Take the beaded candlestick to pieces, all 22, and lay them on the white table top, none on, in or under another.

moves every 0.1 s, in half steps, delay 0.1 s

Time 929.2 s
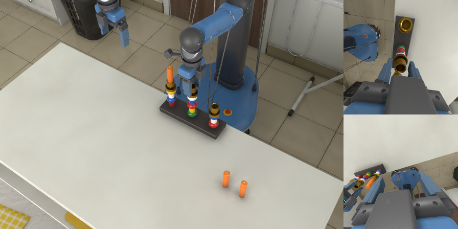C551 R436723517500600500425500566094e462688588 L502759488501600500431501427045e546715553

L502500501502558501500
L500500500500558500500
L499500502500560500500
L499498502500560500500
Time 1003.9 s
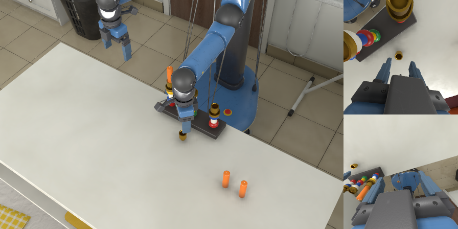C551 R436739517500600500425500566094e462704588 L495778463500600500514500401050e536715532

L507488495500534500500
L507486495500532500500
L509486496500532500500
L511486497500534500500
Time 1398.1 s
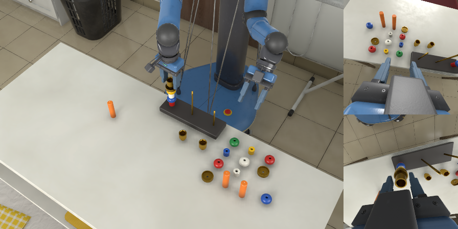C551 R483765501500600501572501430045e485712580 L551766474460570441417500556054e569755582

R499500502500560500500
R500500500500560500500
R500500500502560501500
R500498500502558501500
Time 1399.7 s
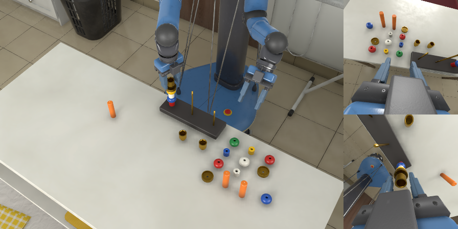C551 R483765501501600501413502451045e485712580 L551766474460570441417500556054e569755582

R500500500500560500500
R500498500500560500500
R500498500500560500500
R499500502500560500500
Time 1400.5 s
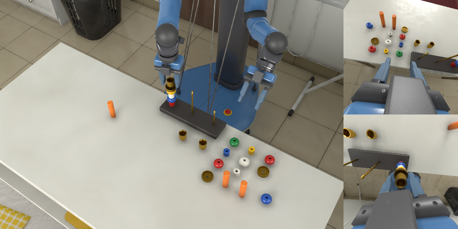C551 R483765501501600501409501541045e485712580 L551766474460570441417500556054e569755582

R500498500500528500500
R499500502500508500500
hold
hold
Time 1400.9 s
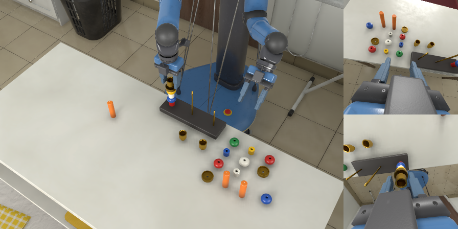C551 R483765501501600500415501552045e485713581 L551766474460570441417500556054e569755582

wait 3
R500498500500500500495
hold
hold
R500500500500500500495
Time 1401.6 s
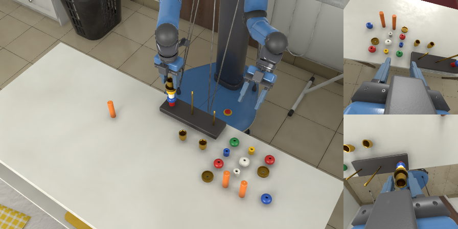C551 R483765501501600500415501552040e485713580 L551766474460570441417500556054e569755582

hold
R500500500500500500495
hold
R500498500500500500495
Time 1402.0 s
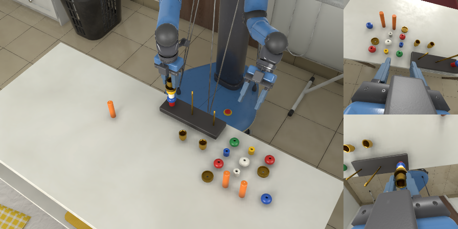C551 R483765501501600500415501552030e485712580 L551766474460570441417500556054e569755582

hold
R502498501
hold
R502498501500500500495
hold
hold
hold
hold
hold
R500498500
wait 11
R500498500500490500500
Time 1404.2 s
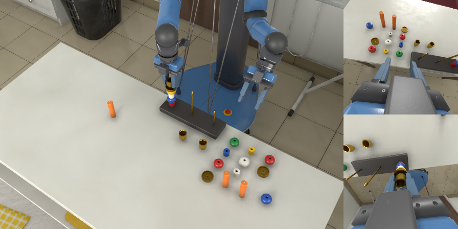C551 R483765501501600500415501552029e485712580 L551766474460570441417500556054e569755582

R500498500498460499500
R502498501498434499500
R502498501498424499500
R502498501498422499500
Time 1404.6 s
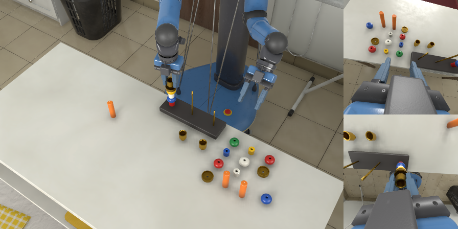C551 R483765501501600501402501519029e485712580 L551766474460571441417500556054e569755582

R502498501499424497500
R502498501501424498500
R500500500500422500500
R500500500498422499500
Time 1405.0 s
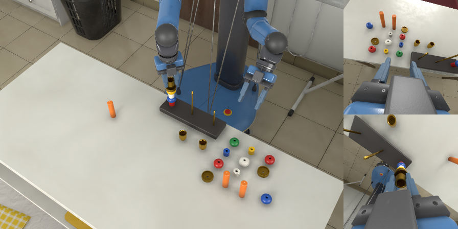C551 R483765501501600501408502461029e485712580 L551766474460570441417500556054e569755582

R499498502498424499500
R501498503500424500500
R502500501500422500500
R500500500500422500500
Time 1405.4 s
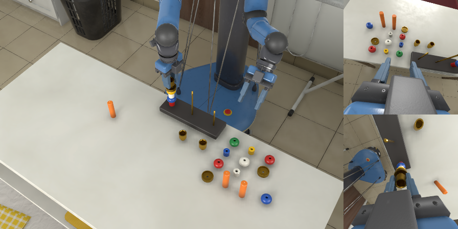C551 R483765501501600501446502416029e485712580 L551766474460570441417500556054e569755582

R499498502500424500500
R499498502500424500500
R500500500500422500500
R502500501500422500500
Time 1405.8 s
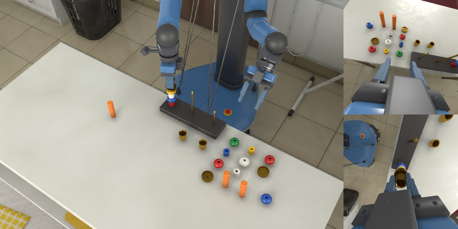C551 R483765501500600502503502400029e485712580 L551766474460570441417500556054e569755582

R502498501499424497500
R499498502499424497500
R499498502500422500500
R500498500500424500500
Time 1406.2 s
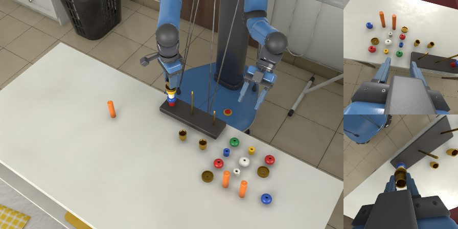C551 R483765501500600501559501419029e485712580 L551766474460570441417500556054e569755582

R500498500500434500500
R500498500500462500500
hold
hold
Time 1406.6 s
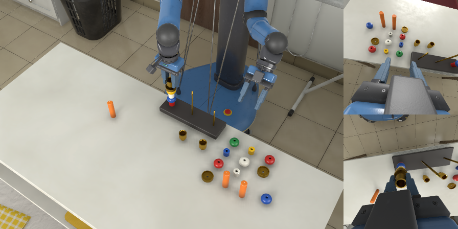C551 R483765501500600502585501448029e485712580 L551766474460570441417500556054e569755582

R500500500500500500500
R500498500
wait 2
R499496502
hold
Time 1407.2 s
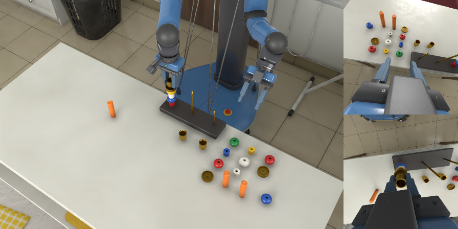C551 R483765501500600502585501448029e485712580 L551766474460570441417500556054e569755582

hold
R500498500
R500496500
R500494500
hold
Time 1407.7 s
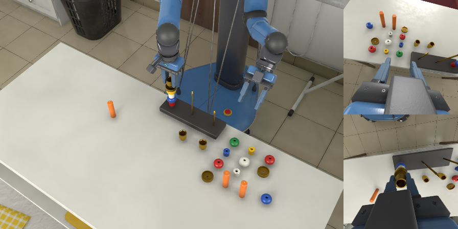C551 R483764501500600502585501448029e485712580 L551766474460570441417500556054e569755582

hold
R500496500
hold
hold
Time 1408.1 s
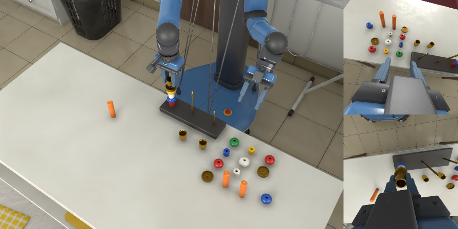C551 R483764501500600502585501448029e485712580 L551766474460570441417500556054e569755582

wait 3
R502492501500500500506
R500484500498500499500
R500480500
R496482503498502499500
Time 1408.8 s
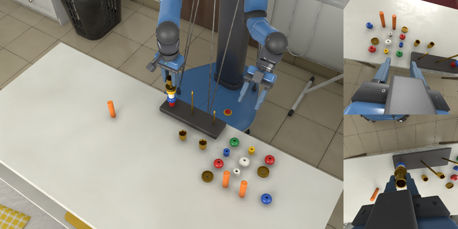C551 R483762501500600501585501448029e485712580 L551766474460570441417500556054e569755582

R485484503498508499500
R469490504500516500500
R455496504500524500500
R443500506500530500500
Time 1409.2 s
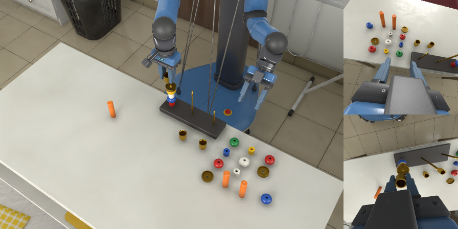C551 R478759501500600500580500441029e482712581 L551766474460570441417500556054e569755582

R439502509500532500500
R440504511500532500500
R445508514500532500500
R450510517499532502500
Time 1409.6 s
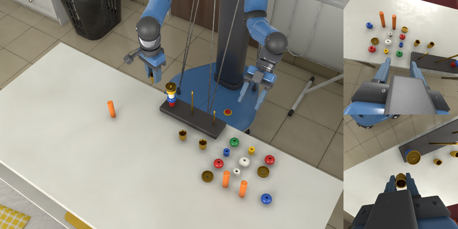C551 R465760504501600500563500423029e475714582 L551766474460570441417500556054e569755582

R453514520501532503500
R454520523502532501500
R456522520500534500500
R456522520500534500500
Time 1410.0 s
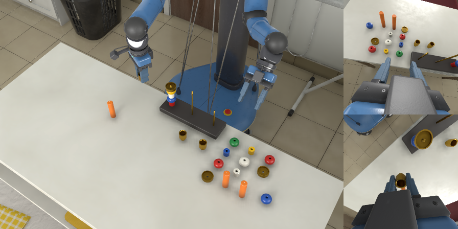C551 R454764508500600500542500409029e471717586 L551766474460570441417500556054e569755582

R459522522500532500500
R458522523500532500500
R458522523500532500500
R457522522500532500500
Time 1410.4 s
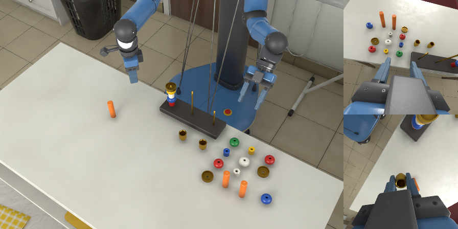C551 R444769513500600500517500401029e467721589 L551766474460570441417500556054e569755582

R459524522500532500500
R459524522499532502500
R455524521499532502500
R455522521500532500500
